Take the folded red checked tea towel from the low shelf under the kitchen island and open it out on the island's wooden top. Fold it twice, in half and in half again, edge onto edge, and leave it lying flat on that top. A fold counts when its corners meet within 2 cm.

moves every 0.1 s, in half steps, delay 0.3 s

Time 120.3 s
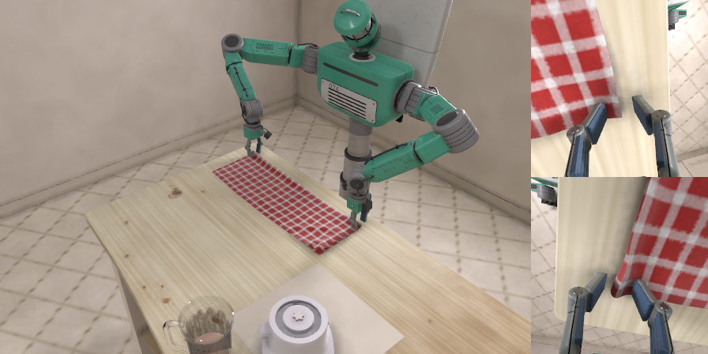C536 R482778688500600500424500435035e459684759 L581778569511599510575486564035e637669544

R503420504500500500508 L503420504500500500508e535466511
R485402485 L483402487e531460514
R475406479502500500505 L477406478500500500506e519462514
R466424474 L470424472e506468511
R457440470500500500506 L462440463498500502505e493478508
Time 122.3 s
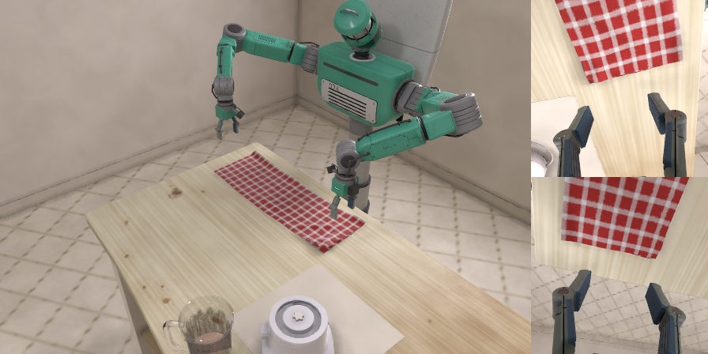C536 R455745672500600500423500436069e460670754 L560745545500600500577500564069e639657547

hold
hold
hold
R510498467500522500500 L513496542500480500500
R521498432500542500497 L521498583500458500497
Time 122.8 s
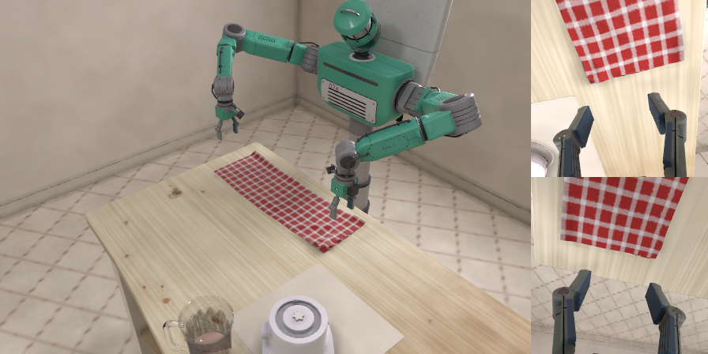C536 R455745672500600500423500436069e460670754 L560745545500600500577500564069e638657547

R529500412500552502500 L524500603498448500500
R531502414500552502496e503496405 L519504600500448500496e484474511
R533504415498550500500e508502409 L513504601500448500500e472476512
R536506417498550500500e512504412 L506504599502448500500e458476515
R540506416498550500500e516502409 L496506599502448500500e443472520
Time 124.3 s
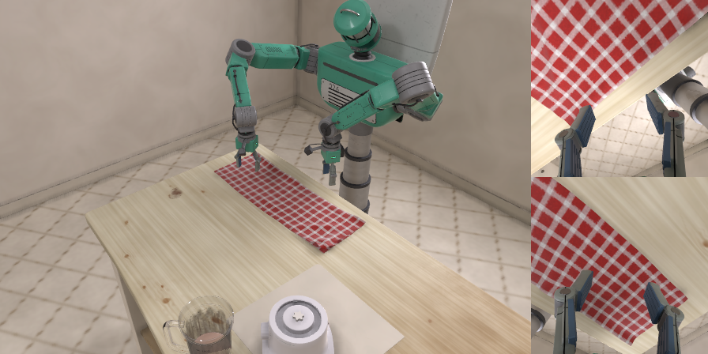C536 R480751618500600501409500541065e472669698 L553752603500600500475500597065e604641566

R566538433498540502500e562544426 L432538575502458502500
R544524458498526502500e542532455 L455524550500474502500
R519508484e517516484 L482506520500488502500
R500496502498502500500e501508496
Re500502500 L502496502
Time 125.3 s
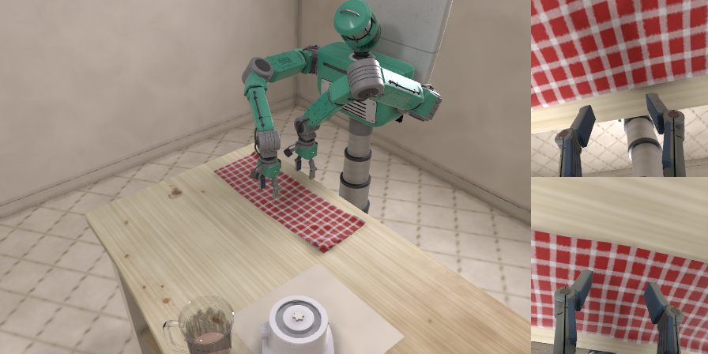C536 R499762596499600500435499576065e489679675 L534762626500600500435499576065e576646586

R486580493 L485580495500496500500
R491554498e506550491 L492552500e474544503
R500526502 L501528504
R503514504 L505516503
R502506502 L502506502
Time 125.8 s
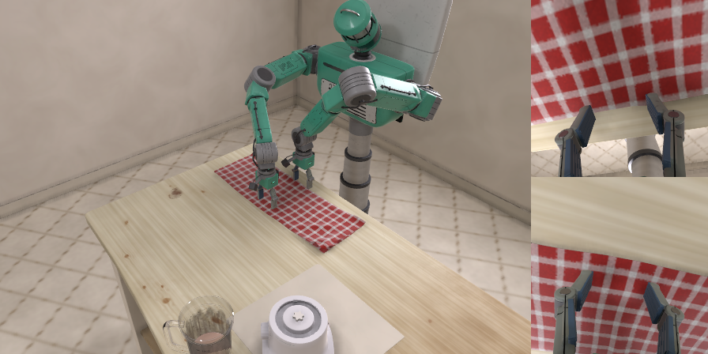C536 R497775594500600501434499575065e491688672 L532775624500600501434500575066e570654588

R502504502500500500497 L502502502500500500497
L500502500500500500496
L502502500500500500508
R501504504
hold
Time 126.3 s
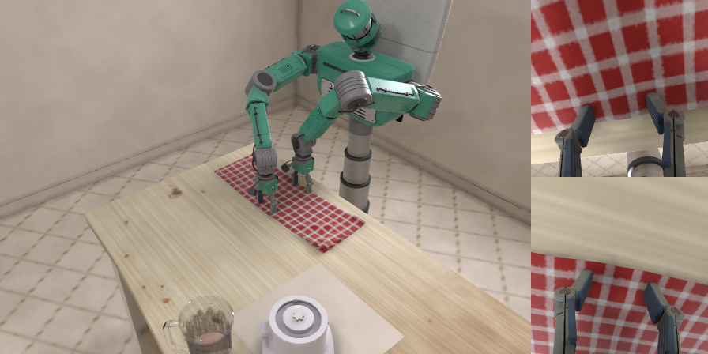C536 R496779594500600500434500575065e492691672 L531779625499600500434500575066e568657588

hold
hold
hold
hold
hold
R501504504500500500490 L500502502500502500490
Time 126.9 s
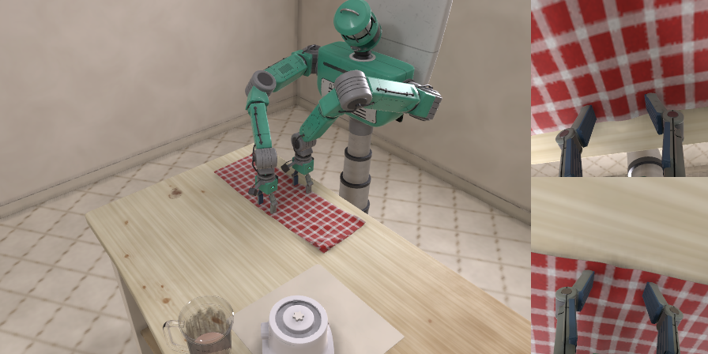C536 R496779594500600500434500575063e492691672 L531779624499600500434500575063e568657588

R501504504500500500490 L500504502500502500490
R501504504502502500490 L502504502500502500490
hold
R501506504500502500490
R501506504500502500490 L500506502502502500490
R501508504502502500490 L500506502502502500490
R501508504502500500490 L502508502500502500490
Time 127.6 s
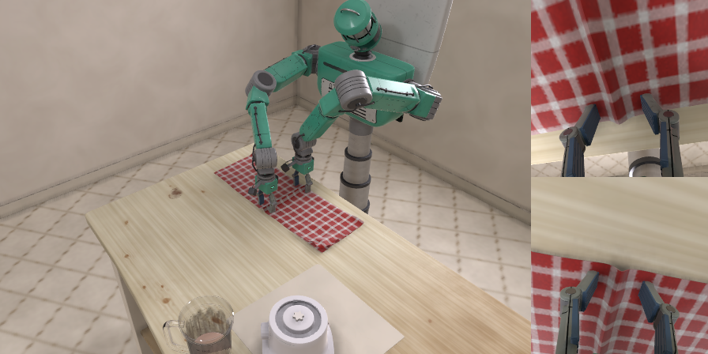C536 R497779594500600500435500576049e492691672 L531779624499600500435500576054e568657588

R501508504500500500490 L502508502500502500490
R501508504500502500490 L502508502500502500490
R501508504502502500490
R501508504502500500490
R501508504502500500490 L502508502502502498490
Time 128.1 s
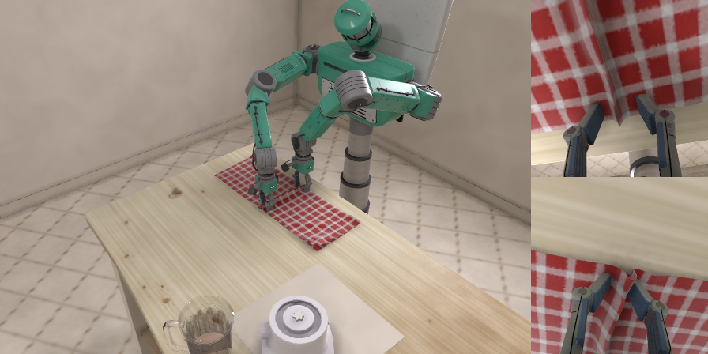C536 R497779594500600499436500577024e492691672 L531779625499600500436500576044e568657588

L502508502502502498490
L502508502500500500490
R501508504500500500491 L502508502500500500500
R501508504500500500493
R501508504500500500493 L502508502500500500490
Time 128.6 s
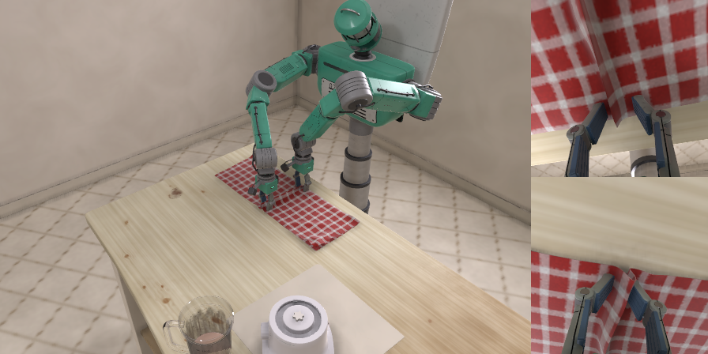C536 R496779594500600500436500577014e492691671 L531779625500600500436500577035e568658588

R501508504502500500493 L502508500500500500490
R501506504502500500495 L502508500500500498492
L502508500500500498492
L502506502
L502506502500500500495
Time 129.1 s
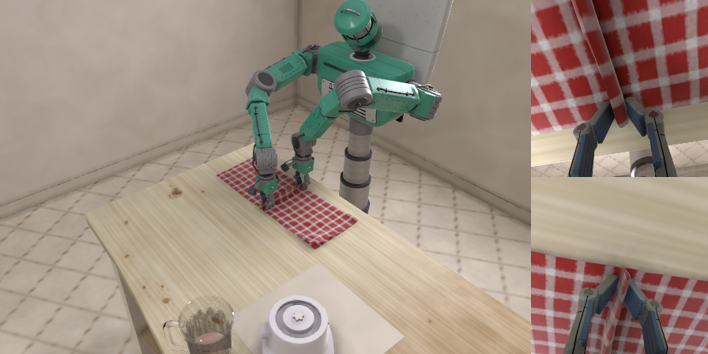C536 R496779594499600500436499577006e492691671 L531779625499600500436500577012e568657588

hold
hold
hold
hold
hold
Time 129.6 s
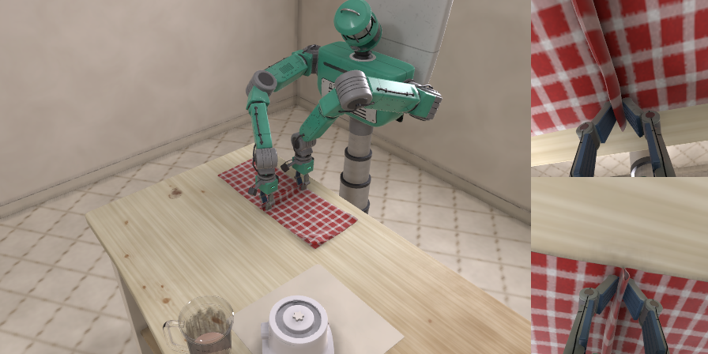C536 R497779593499600500436499577005e492691671 L531779624499600500436500577007e568658588

hold
R501468504 L501468504502500500500
R500430502 L502428502e534464477
R502400500 L504402499e549450469
R508396500500500498500 L508400498
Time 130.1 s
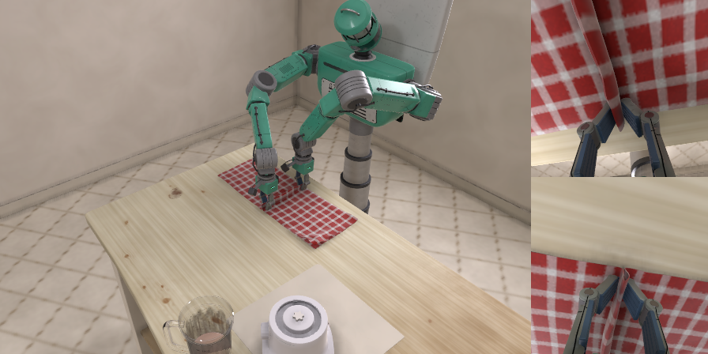C536 R497779594499600500436499577005e492691671 L532779624500600499436500577004e568657588

R508398498e498456511 L507400496
R505400497e503460505 L507398496502502498500
R505404497e509462502 L507402494
R509402492500500498500e513460503 L509402492500500498500
R514400489495500497500e512464500 L512402489495500497500
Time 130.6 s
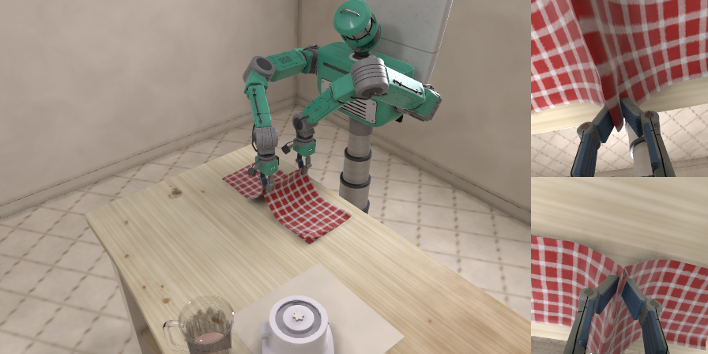C536 R497755593500600500436500577005e490677674 L532755623499600500436499577004e579645584

R518400486493500495500e513466501 L516400487492500493500
R519400484490500492500e514468499 L519402482490500490500
R522402479490500490500e518474496 L522402477490500490500
R522404477488500490500e518478496 L521404475487500488500
R522406479488500490500e517480494 L522408477487500488500
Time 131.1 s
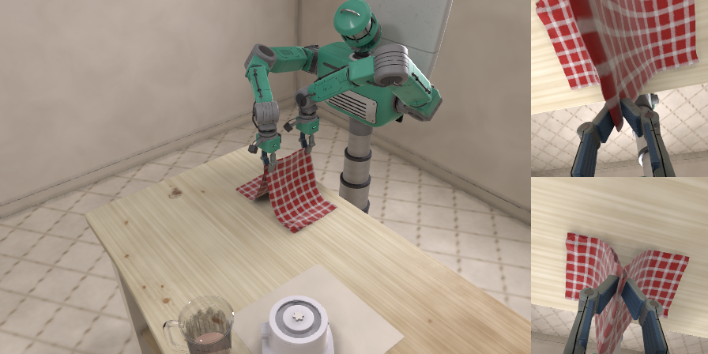C536 R500730589503600497436504577005e492666676 L535730620502600498436503577004e593633580

R521410483488500490500e517482492 L521414481487500488500
R518416486490500492500 L517418484488500490500
R514424489492500493500 L514422487490500492500
R512428489492500493500 L510426490492500493500e516486509
R511432492492500493500 L510432490493500495500e513490505
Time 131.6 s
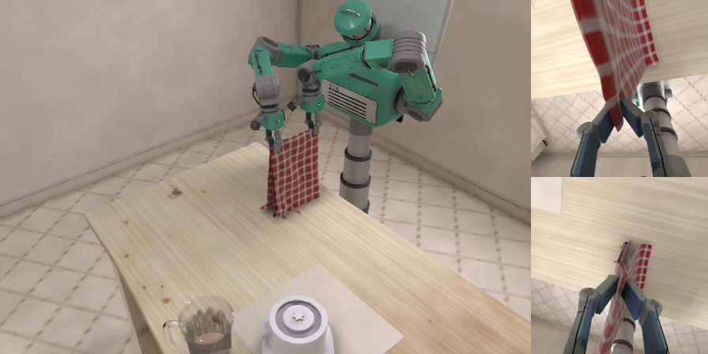C536 R505707583511598487437517576005e496658676 L541707613511599488437516576004e604624582

R509440494493500495500 L509442492493500495500
R506462499 L505462497
hold
hold
L499498504500500498500
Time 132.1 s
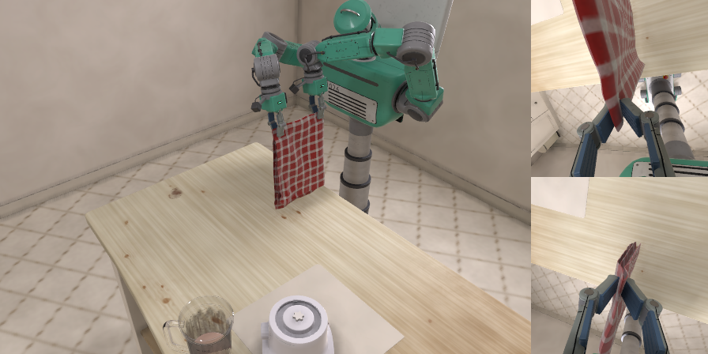C536 R508690580516597481438525575005e502653674 L543690610515597482438523575004e610619585

L499498504
hold
hold
hold
R499496506 L501496504
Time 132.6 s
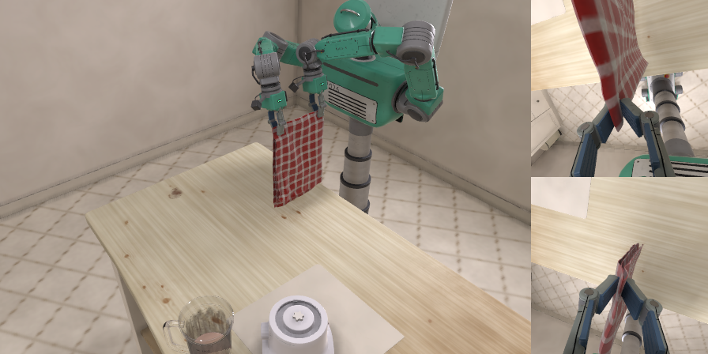C536 R508690580516597481438525575005e503653674 L543690610516597482438524575004e610619586

R500496508 L501496506
hold
hold
hold
hold
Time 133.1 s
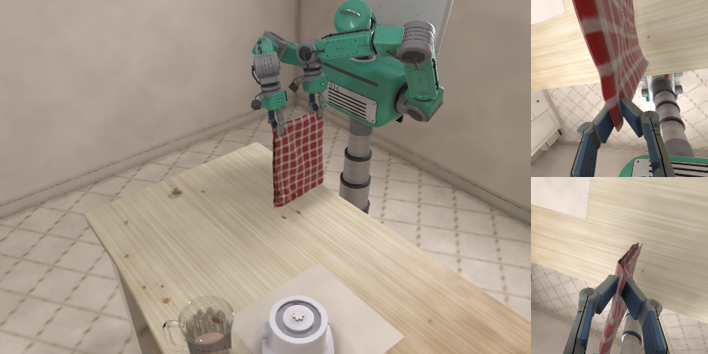C536 R508690580516597481438525575005e503653675 L543690610516597482438524575004e610619586

hold
hold
hold
hold
hold
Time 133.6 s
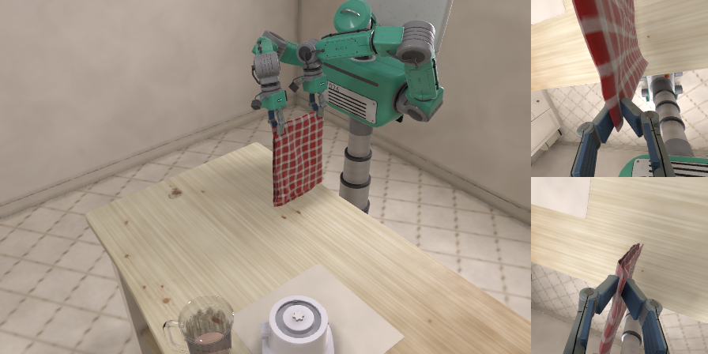C536 R508690580516597481438525575005e502652675 L543690610516597482438524575004e610619586

hold
hold
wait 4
R496518511502500502500 L496518509500500502500
R491540516505500503500 L489540517503500504500
R483550524505500505500 L483550524507500505500
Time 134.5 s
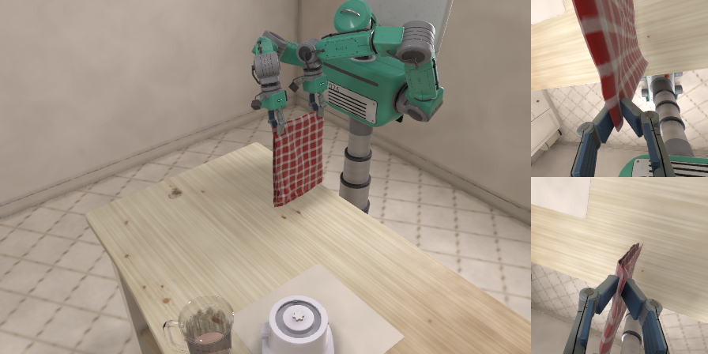C536 R508690580516597481438525575005e502653675 L543690610516597482438524575004e610619586

R477546529505500505500 L477546527508500507500e471522488
R471542537508500507500 L473544536508500509500
R467542546510500508500e469516517 L466542544510500508500
R460542551510500508500 L460540551510500510500
R456544556510500508500 L456542554510500510500
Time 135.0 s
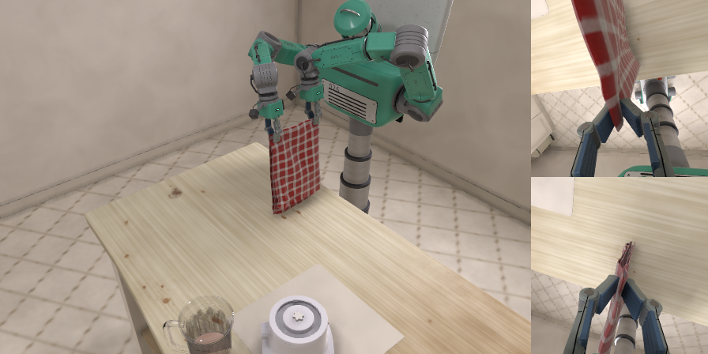C536 R504700585512598485438519576005e498654678 L539700615512598486438519576004e606621586

R455548556510500508500 L455548556510500508500
R455552558510500508500 L455552558510500508500e441532510
R451558559510500508500e463520526 L451558559510500510500e437538513
R449562560510500508500e461524529 L449564562510500510500e437542519
R448570564510500508500e463526530 L448570562510500508500e434546526
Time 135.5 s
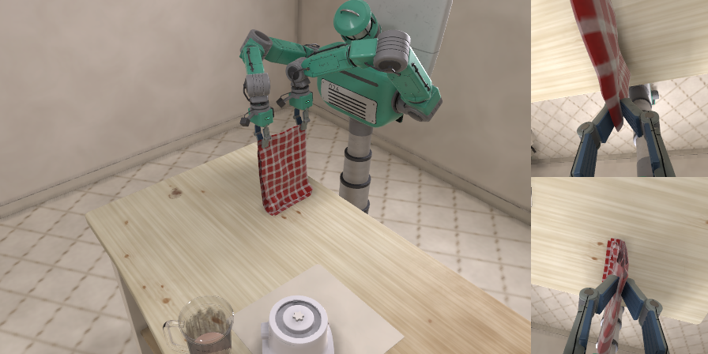C536 R493713597505600494436508577005e488655685 L529713627506600495436507577004e594626589

R446570564510500508500e465524530 L448570564510500508500e435550530
R446572564509500506500e467528529 L446572566508500511500e435552532
R448572564509500506500e469528527 L446574566508500511500
R449570562510500508500e473528526 L449572562508500509500
R451570559510500508500e476530523 L453570557510500508500
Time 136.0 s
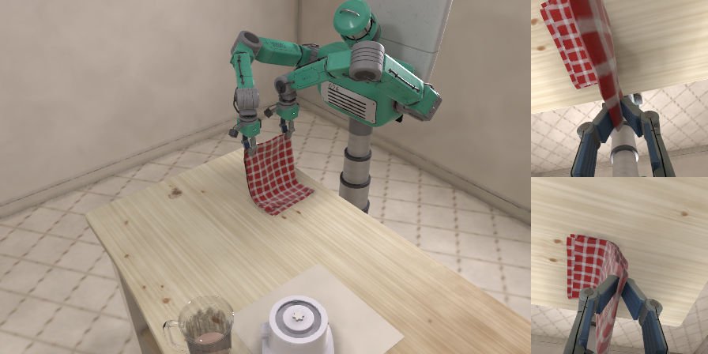C536 R480731613498600502436497577005e478659694 L515730643499600503436497577004e578636595

R456566554508500509500e479530519 L454566554510500508500
R458562552508500509500 L458560552508500509500
R463556549508500507500 L461556547508500509500
R465552546508500507500 L464554544508500509500
R466550542508500507500 L464552542508500509500e468572515
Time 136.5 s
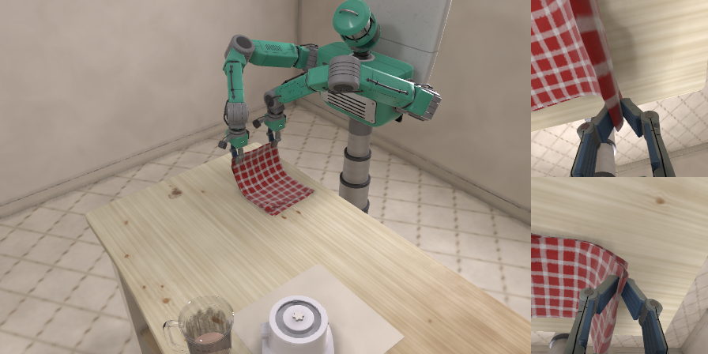C536 R466750628492599510437487576005e471666702 L502749659493599511437487576004e563651605

R465550540508500507500e488532509 L465550540506500509500e472584502
R467548539508500507500e488534509 L467548538508498509500e475594497
R469548539508500507500 L469546537508498507500e480596500
R471544537508500507500 L470544535506500507500e483596506
R472540534505500505500 L472544534506500507500e488586513
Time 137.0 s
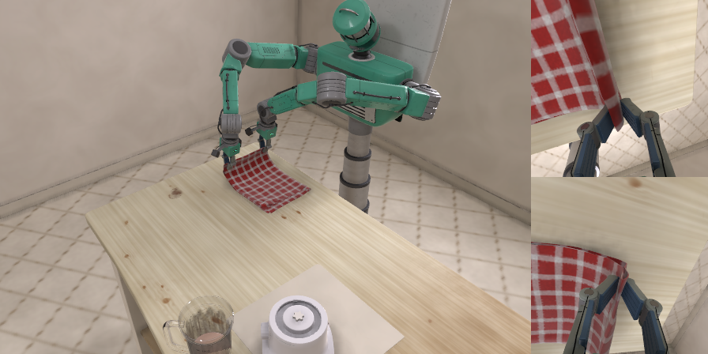C536 R456764639487598516438479575005e468671706 L492764670487598517438479575004e555667611

R474542534505500505500 L474542534506500507500e490592510
R478536531505500505500 L477538529506500507500e499598506
R488522519505500505500 L487522517e501574504
R498512509 L496508503
hold
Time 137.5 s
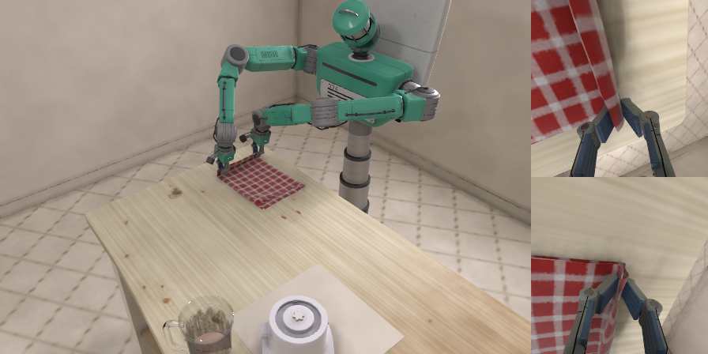C536 R448776649483596521439473574005e465677708 L484775680483596522439472574004e551689614

hold
hold
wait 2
R502506502500498500516 L500498500502498500518
R500504502502496500531 L498496500502496502533
R499504504504496501500 L495494503503496504500
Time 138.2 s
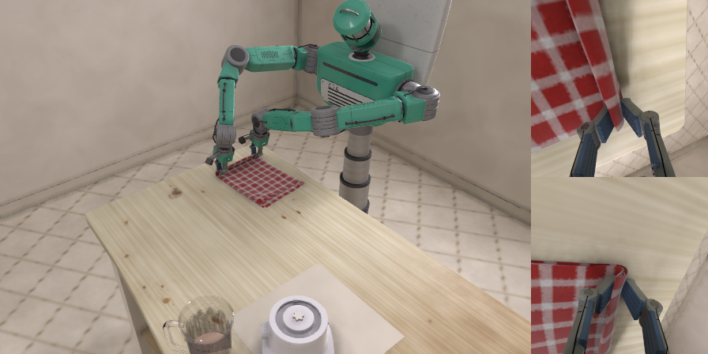C536 R447777650481596523439470574006e465678708 L482778681482596523439470574004e551698614

R495502507507498503534 L493492506505498503536
R494496509507500505500 L491490508507500505500
R493494514509500506500 L490488512510500508500
R484486522515500511500 L484484520515500513500
R479478527517500515500 L477478527517500515500
